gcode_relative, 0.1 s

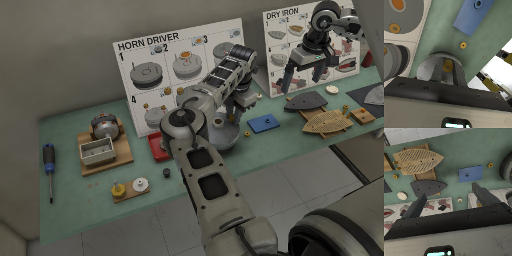R 490 -256 157, 0 0 -100, 0 100 0, 110. L 515 -40 82, 0 0 -100, -98 -20 0, 23. Base. Camera 37 322 677, 61 -28 -74, -43 -90 -1

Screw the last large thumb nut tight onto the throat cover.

T2 G91 G1 X0.1 Y0.4 Z-0.2 A0.1 B0.0 C-12.3 S8.3
